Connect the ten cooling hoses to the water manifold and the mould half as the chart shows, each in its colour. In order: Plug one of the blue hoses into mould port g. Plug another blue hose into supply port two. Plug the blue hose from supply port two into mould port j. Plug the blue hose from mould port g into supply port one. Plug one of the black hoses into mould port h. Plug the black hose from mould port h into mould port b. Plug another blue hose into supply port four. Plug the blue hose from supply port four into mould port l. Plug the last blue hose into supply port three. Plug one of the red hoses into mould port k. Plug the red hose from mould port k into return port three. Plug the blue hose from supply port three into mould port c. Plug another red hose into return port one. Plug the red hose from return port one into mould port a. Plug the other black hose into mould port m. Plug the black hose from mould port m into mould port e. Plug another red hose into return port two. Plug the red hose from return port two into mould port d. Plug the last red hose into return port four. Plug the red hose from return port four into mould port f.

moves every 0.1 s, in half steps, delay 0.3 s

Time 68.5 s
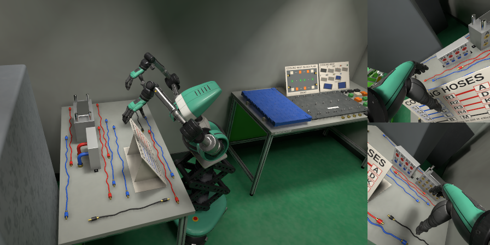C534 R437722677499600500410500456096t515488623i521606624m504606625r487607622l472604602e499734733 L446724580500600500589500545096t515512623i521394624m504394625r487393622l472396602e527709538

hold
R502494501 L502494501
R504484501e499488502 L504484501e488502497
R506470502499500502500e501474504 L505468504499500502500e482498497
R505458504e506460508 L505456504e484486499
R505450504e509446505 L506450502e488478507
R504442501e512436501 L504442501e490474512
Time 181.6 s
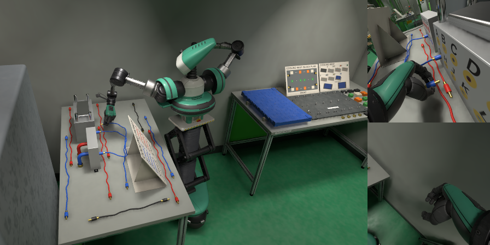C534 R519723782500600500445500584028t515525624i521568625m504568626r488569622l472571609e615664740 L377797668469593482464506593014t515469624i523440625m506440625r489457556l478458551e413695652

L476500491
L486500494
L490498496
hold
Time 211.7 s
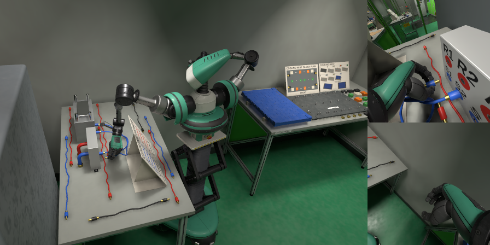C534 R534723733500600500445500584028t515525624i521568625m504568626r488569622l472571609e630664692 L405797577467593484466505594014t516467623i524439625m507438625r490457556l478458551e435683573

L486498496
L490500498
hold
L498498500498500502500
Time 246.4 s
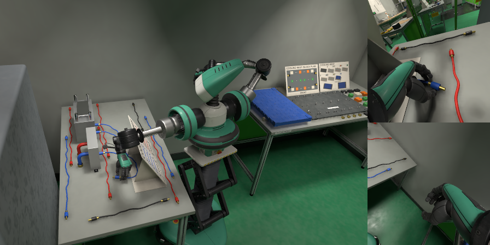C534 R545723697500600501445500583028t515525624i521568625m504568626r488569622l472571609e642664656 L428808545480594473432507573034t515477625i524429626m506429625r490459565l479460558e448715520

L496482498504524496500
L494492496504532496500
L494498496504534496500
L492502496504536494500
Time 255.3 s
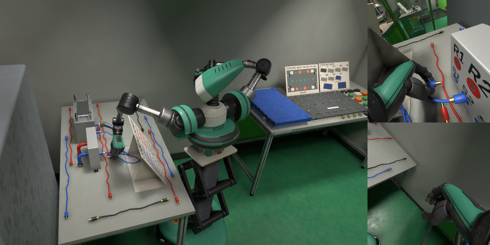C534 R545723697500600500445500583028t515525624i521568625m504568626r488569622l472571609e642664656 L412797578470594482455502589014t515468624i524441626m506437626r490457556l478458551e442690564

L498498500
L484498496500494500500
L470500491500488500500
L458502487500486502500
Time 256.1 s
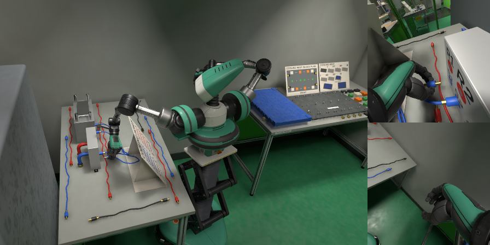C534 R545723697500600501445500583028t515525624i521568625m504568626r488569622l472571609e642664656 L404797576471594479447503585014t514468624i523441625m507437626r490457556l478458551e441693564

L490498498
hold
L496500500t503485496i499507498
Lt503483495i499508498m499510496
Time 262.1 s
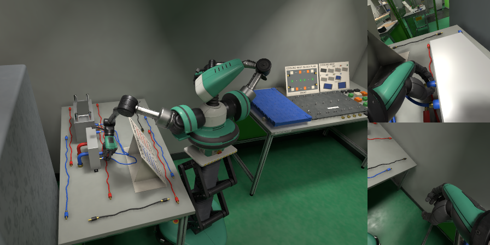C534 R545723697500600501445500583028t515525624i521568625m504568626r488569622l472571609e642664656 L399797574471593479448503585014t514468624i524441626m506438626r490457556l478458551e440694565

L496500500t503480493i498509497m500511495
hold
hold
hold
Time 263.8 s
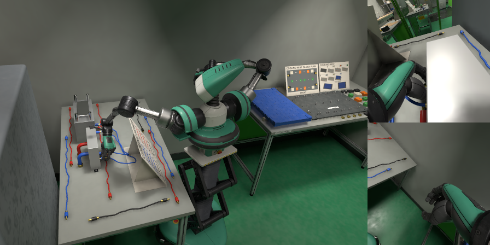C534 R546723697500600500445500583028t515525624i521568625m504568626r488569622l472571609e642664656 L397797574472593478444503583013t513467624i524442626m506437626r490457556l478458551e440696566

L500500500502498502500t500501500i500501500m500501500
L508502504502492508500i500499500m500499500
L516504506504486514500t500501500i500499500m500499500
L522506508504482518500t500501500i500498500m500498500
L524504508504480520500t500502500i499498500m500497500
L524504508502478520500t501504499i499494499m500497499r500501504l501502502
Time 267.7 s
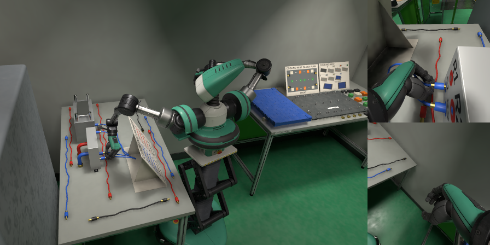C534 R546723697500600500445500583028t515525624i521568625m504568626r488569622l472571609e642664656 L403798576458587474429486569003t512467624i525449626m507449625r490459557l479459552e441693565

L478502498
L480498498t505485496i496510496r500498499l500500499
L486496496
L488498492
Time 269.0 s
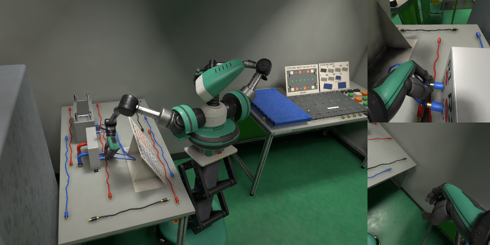C534 R546723697500600500445500583028t515525624i521568625m504568626r488569622l472571609e642664656 L401797575458587474428486569002t511465624i524448626m507448626r490457556l478458551e441694564

L508502502
L510500502
L510500502
hold
hold
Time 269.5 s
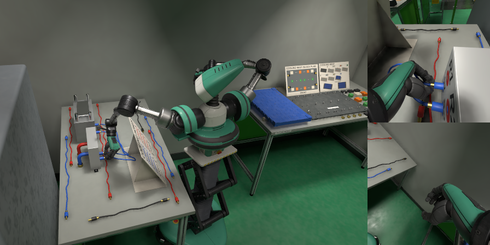C534 R545723697500600501445500583028t515525624i521568625m504568626r488569622l472571609e642664656 L402798575457587474429485569003t512466624i524448626m508449626r490457556l478458551e441693563

L508498502
hold
Lt504490497i499504498m498503497r500501502l500501501
Lt503500499i500492500m499491499r500501504l501502505
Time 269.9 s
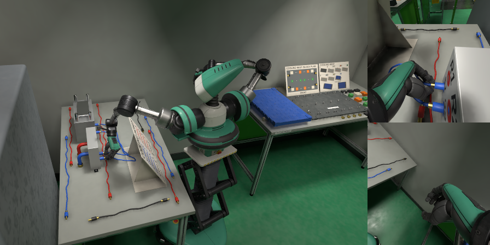C534 R545723697500600501445500583028t515525624i521568625m504568626r488569622l472571609e642664656 L402798575457587474429485569003t512466624i524449626m508449626r490457556l478458551e441693563

Lt503507500i500486500m499484500r500503507l500501506
Lt502509500i500485499m500484499r500502507l501501507
Lt501509500i500489499m500487499r500501505
Lt500504500m500492499r500500502l501501503
Lt500501500m500497500r500500502
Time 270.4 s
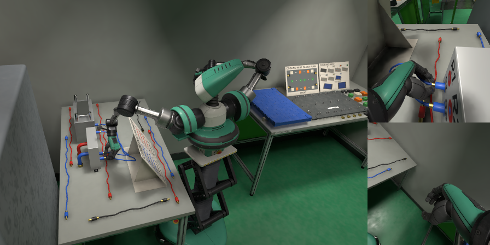C534 R545723697500600500445500583028t515525624i521568625m504568626r488569622l472571609e642664656 L403798576458587474429486569017t515470624i524439626m506438625r490459562l478460556e441693563

L500498500t500499500m500502501
L506484502
L514464504m500503500
L522436508500498500500
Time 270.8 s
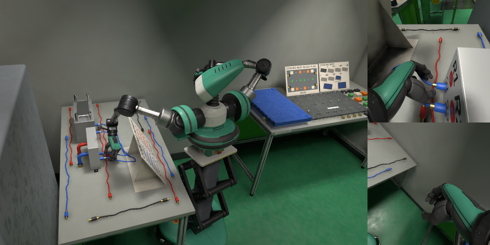C534 R545723697500600501445500583028t515525624i521568625m504568626r488569622l472571609e642664656 L403798575458587474429486569032t515476624i524431625m507428625r490460566l479461560e441693563

L526416510500494498500m500501500
L528400511500492498500
L528394509500490498500
L526390510500488498500
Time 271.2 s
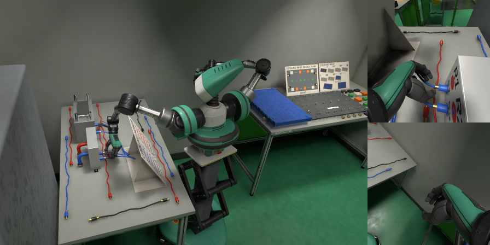C534 R545723697500600500445500583028t515525624i521568625m504568626r488569622l472571609e642664656 L406788577458587474428485568029t515475624i524431625m507431625r490460566l479461560e443686559

L526390510498488498500
L528390511498488498500
L534392513498484498500
L542398517500478498500
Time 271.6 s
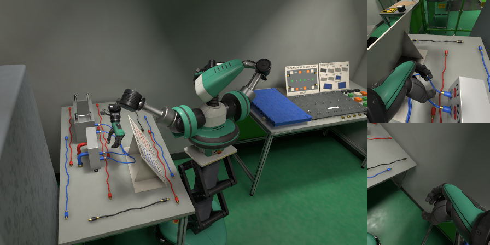C534 R545723697500600500445500583028t515525624i521568625m504568626r488569622l472571609e642664656 L412767578461588472423486563029t515475624i524431625m507432625r490460566l479461560e449675551

L552404519500474498500
L562422523500468496500
L570442527500464496500
L573468529500460496500
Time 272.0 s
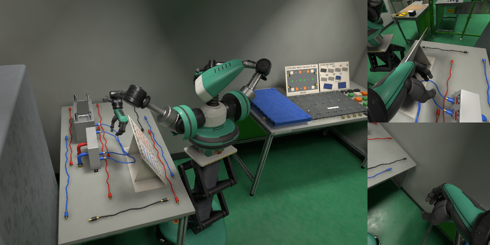C534 R545723697500600500445500583028t515525624i521568625m504568626r488569622l472571609e642664656 L422743582466588467415486551029t515475624i524431625m507432625r490460566l479461560e455667548

L572486527502460496500e500504484
L570500527502460496500e494510478
L570508525504460496500
L570512525504460496500e502504484
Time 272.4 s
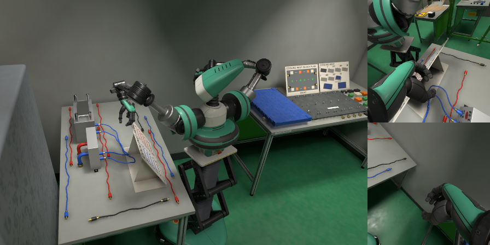C534 R545723697500600500445500583028t515525624i521568625m504568626r488569622l472571609e642664656 L435735586476589461405488530029t515475624i524431625m507432625r490460566l479461560e458664546

L570512527504460496500e494516474
L570510527504460498500e495516472
L568510525504462498500
L558510519504468498500
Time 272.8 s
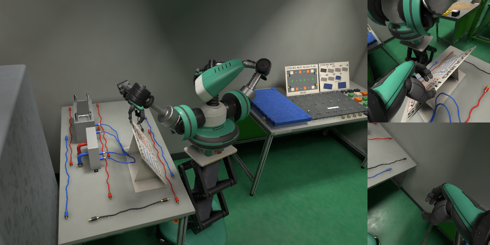C534 R545723697500600500445500583028t515525624i521568625m504568626r488569622l472571609e642664656 L450737591489590458401489503029t515475624i524431625m507432625r490460566l479461560e458666542

L542508515504476498500
L522504510502486498500
hold
hold
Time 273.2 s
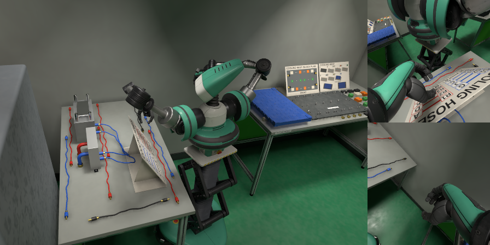C534 R545723697500600500445500583028t515525624i521568625m504568626r488569622l472571609e642664656 L463739595500591458403490479029t515475624i524431625m507432625r490460566l479461560e459666538

L500500500
hold
Rt500496501i500505501m500503500r500499499
Rt499485502i501518503m500512502r501488493l502494499
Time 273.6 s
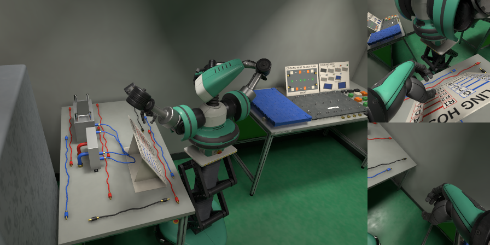C534 R545723697500600500445500583028t515525624i521568625m504568626r488569622l472571609e642664656 L465739596502591459404491475029t515475624i524431625m507432625r490460566l479461560e459666538

Rt500472501i502526502m501525502r502474476l505480489
Rt500468498i502530498m502532500r502473456l507467468
Rt501477497i502520496m502526498r502484458l505474459
Rr501497471l502490467
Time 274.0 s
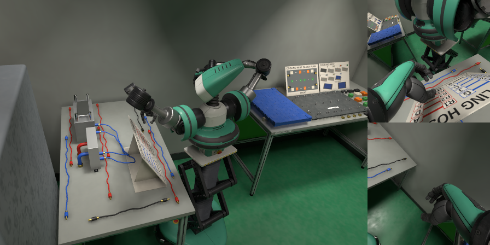C534 R545723697500600500445500583057t515511627i522586628m504581628r488555612l475563607e642664656 L465739596502591459404491475029t515475624i524431625m507432625r490460566l479461560e459666538

Rr500500491l500500481
Rr500500498l500501494
Rt500499500r500500498l501500498 B500500501
Rr500500498l500501499 B499496509
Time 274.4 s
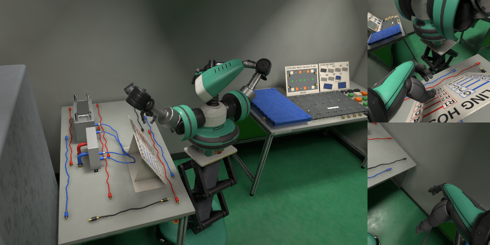C534 R545723697500600501445500583096t515488623i524606624m506606626r490539569l479538563e642664656 L465739596502591459404491475029t515475624i524431625m507432625r490460566l479461560e459666538

Rl500500499 B497490523
Rr500501499l500500499 B494483540
Rl500500499 B493477553
B492472564
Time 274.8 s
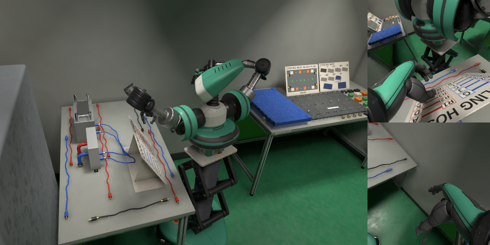C534 R543723697500600501442500582096t515487623i524606624m506606626r490539567l479539561e641664659 L466739593504591459404491472029t515475624i524431625m507432625r490460566l479461560e462666535

B492470570
B492470572
B493471568
B493474561
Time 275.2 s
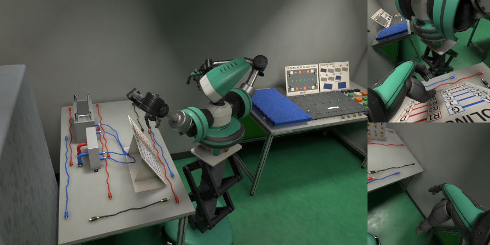C534 R535723696500600501429500571096t515487623i524606624m506606626r490540566l479539560e638664676 L477739581510591460411491456029t515475624i524431625m507432625r490460566l479461560e482666523

B494479548
B496486533
B498494516
B499498509
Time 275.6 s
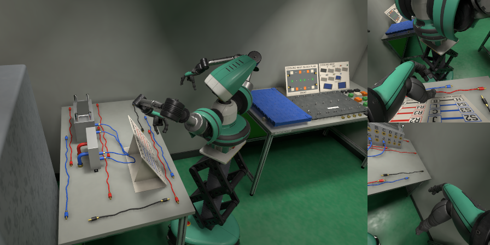C534 R526723694500600500418500557096t515487623i524606624m506607626r490540566l479539560e631664691 L489739570517591463419491441029t515475624i524431625m507432625r490460566l479461560e504666514

B500499514
B501499526
B502499538
B502498548
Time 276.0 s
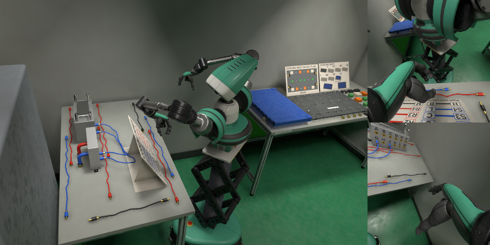C534 R523723692500600501416500554096t515487623i524606624m506607626r490540566l479539560e628664695 L491739567519591463422491438029t515475624i524431625m507432625r490460566l479461560e509666512

B502497558
B502496566
B503496573
B503496578
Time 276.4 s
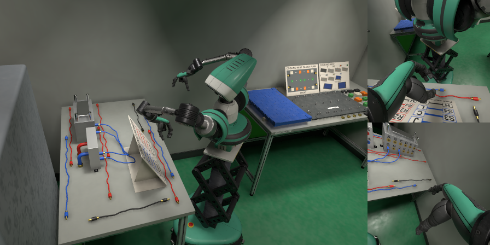C534 R510723685500600500409500542096t515487623i524606624m506607626r490540566l479539560e614664701 L496739556523591466431491428029t515475624i524431625m507432625r490460566l479461560e521666504

B503496581
B503496583
B503496583
B503496580
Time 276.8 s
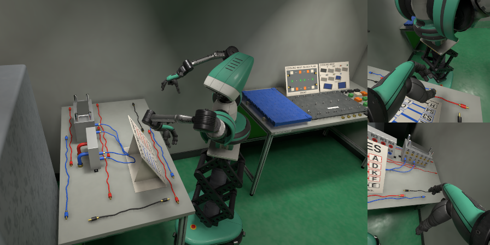C534 R490723666500600500402500518096t515487623i524606624m506607626r490540566l479539560e590664707 L507739538531591473451491413029t515475624i524431625m507432625r490460566l479461560e542666494

B503496576
B503497570
B502497563
B502497553
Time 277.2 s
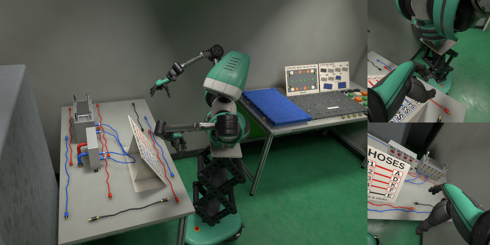C534 R478723648500600500400500498096t515487623i524606624m506607626r490540566l479539560e564664707 L520739526536591480469491405029t515475624i524431625m507432625r490460566l479461560e566666489

B501498544
B501499533
B501499521
B501499510
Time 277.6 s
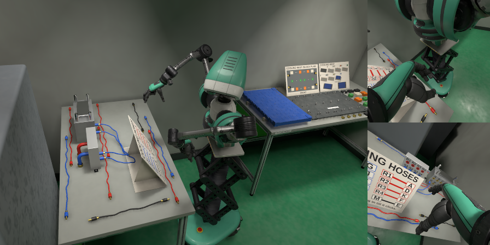C534 R470723632500600500402500482096t515487623i524606624m506607626r490540566l479539560e546664704 L532739518538591486485491402029t515475624i524431625m507432625r490460566l479461560e583666489

B504499511
B511498523
B519496540
B525496554
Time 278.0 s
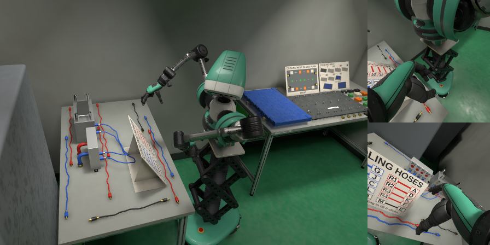C534 R468723626499600500403499477096t515487623i524606624m506607626r490540566l479539560e540664703 L536739516539591488490491401029t515475624i524431625m507432625r490460566l479461560e587666490

B530496564
B533495570
B533495571
B531495566
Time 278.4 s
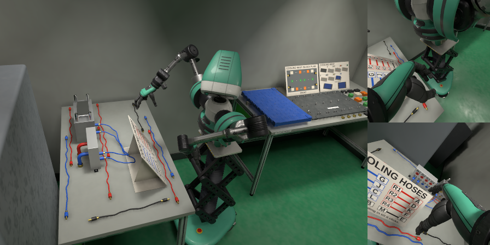C534 R456723610499600500407500464096t515487623i524606624m506607626r490540566l479539560e516664695 L538739510541591493504491400029t515475624i524431625m507432625r490460566l479461560e593666491

B527496557
B520497544
B512498527
hold
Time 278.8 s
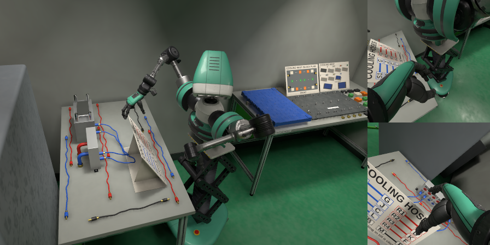C534 R443723585500600500415500447096t515487623i524606624m506607626r490540566l479539560e487664680 L542739502541591501522491403029t515475624i524431625m507432625r490460566l479461560e601666494

hold
hold
hold
hold
